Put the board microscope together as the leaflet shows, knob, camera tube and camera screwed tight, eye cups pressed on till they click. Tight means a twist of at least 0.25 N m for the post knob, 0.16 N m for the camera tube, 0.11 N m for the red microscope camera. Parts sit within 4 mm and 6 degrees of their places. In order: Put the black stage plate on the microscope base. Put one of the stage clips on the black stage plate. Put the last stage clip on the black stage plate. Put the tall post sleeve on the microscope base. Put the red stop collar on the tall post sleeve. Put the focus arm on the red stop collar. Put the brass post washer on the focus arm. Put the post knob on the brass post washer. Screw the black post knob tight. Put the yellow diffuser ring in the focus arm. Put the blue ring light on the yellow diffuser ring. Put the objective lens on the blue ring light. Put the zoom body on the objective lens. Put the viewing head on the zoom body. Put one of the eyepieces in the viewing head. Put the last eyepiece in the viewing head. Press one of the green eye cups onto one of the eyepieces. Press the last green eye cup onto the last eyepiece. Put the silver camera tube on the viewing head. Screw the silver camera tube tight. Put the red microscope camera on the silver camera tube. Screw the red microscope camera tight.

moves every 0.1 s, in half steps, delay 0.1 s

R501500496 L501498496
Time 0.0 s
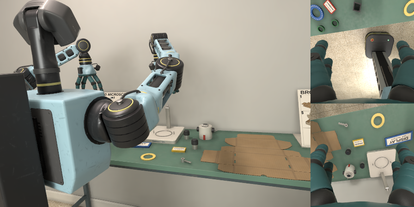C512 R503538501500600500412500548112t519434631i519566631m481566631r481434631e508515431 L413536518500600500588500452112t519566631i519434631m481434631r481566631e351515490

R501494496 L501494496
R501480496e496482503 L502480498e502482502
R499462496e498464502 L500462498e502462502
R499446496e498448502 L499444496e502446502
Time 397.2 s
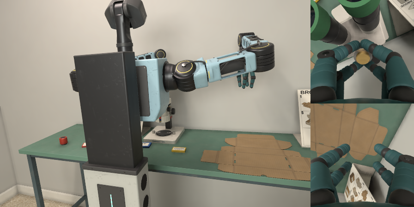C512 R609543527500600500505500600040t519472631i519528631m481528631r481472631e593507454 L504552577500600501434500575000t522504628i519489630m481497628r481509630e430511560

hold
L496496499500520500500
L496496499500538500500
L495496497500552500500
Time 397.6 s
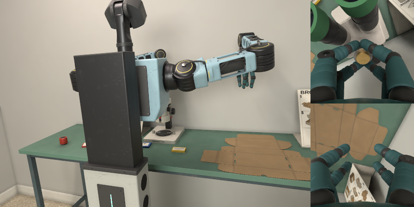C512 R609543527500600500505500600040t519472631i519528631m481528631r481472631e593507454 L504552577500600501437500578000t522503628i519489630m481497628r481509629e430511560

L495496497502554499500
L495496497502540499500
Lt496497499i500520491m500508496r500481492
hold
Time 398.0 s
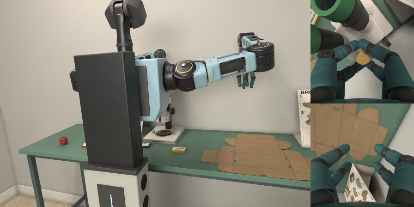C512 R609543527500600500505500600040t519472631i519528631m481528631r481472631e593507454 L504553577501600501462499592000t522500626i519488631m481501626r481511630e429511560

hold
hold
L497496499501488502500
L497496499501478502500t497498499m500506496
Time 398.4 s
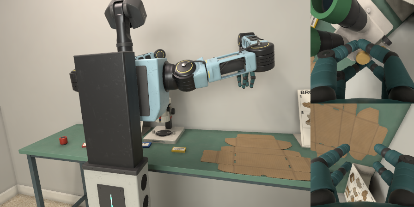C512 R609543527500600500505500600040t519472631i519528631m481528631r481472631e593507454 L504553577501600501464499593000t522499627i519488631m481501627r481511631e429511560

L496496499500478500500t497502500i500514494m500500499r500487494
Lt497511502i500501498m500489502r500500498
L495496497t497517503i500493500m500481504r500509500
Lt497520504i500491500m500479504r500509500
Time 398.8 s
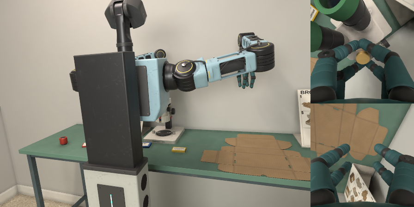C512 R609543527500600500505500600040t519472631i519528631m481528631r481472631e593507454 L504553577501600501454499589000t523501627i519488631m481499627r481511631e429511560

L497496497t497518503i500493500m500478504r500508501
Lt498508501m500478503
Lt499501500m500479504
Li500503499m500479504
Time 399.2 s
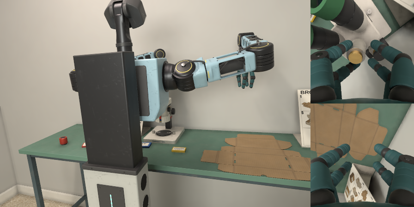C512 R609542527500600500505500600040t519472631i519528631m481528631r481472631e593507454 L504552577501600501454499589031t519522631i519475632m481488628r481519631e430511560

Li500506499m500479504
Lm500494501
Lt500499500m500507500
L496496499m500511499
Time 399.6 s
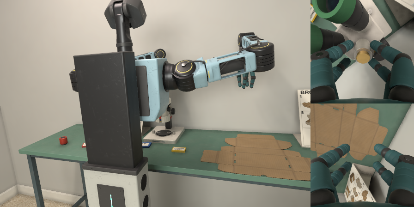C512 R609543527500600500505500600040t519472631i519528631m481528631r481472631e593507454 L504552577501600501454499589026t519521631i519478631m481469632r481520631e430511560

L497478499
L497458497
L497444497
L497444497e512470492
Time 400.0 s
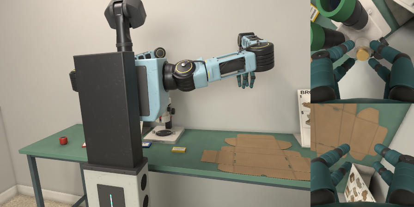C512 R609543527500600500505500600040t519472631i519528631m481528631r481472631e593507454 L504549577501600501454499589024t519520631i519479631m481479631r481520631e430510560

L497460497e508476493
hold
hold
hold
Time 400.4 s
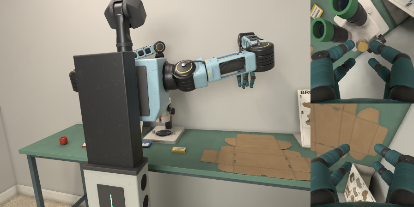C512 R609543527500600500505500600040t519472631i519528631m481528631r481472631e593507454 L504541577501600501454499589024t519520631i519480631m481479631r481520631e431506559

L496472499
L487448498500498500500t500501500i500499500m500499500r500502500e501466491
L454440496500494500500e466450494
L420454493500490500500t500502500i500498500m500498500r500502500e427460503
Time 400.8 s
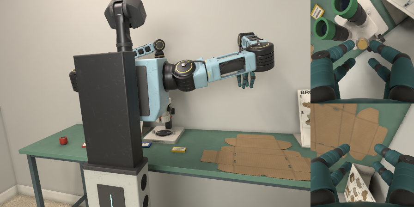C512 R609543527500600500505500600040t519472631i519528631m481528631r481472631e593507454 L503538577501600501454499589024t519520631i519479631m481479631r481520631e431503558

L390490492500488500500e394488512
L377526492498486501500t500502500i500498500m500498500r500502500e382516514
L374550493498486501500e376532507
L374556493496486501500t500502500i500498500m500498500r500502500e379538498
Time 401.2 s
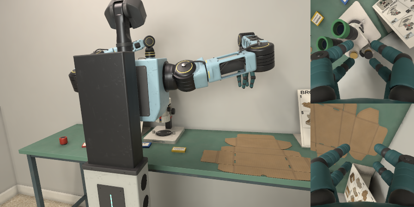C512 R609542527500600500505500600040t519472631i519528631m481528631r481472631e593507454 L487534576501600502448499585028t519522631i519478631m481478631r481522631e414500560

L373558492497488503500t500502500r500502500e377538486
L373556492499488503500t500502500i500498500m500498500r500502500e382536476
L372558490499488503500t500502500e385534464
L373556492498486501500t500502500i500498500m500498500r500502500
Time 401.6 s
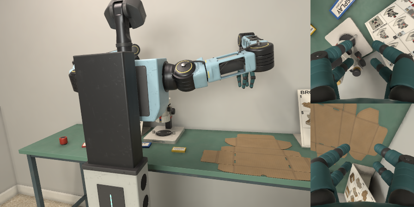C512 R609543527500600500505500600040t519472631i519528631m481528631r481472631e593507454 L466544575501600502441499581032t519524631i519476631m481476631r481524631e392506558

L373558492496486501500
L373558492498486501500t500502500i500498500m500498500r500502500
L375558491499486503500i500498500r500502500
L375556491499486503500t500502500i500497500m500498500r500503500
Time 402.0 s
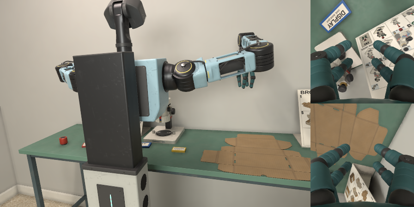C512 R609542527500600500505500600040t519472631i519528631m481528631r481472631e593507454 L444554574501600501435500576036t519526631i519474631m481474631r481526631e372513548

L375556491499488503500i500498500m500498500r500502500
L375556491499488503500t500502500i500498500m500497500r500502500
L375556491499488503500m500498500
L375556491498486501500t500502500i500498500m500498500r500502500
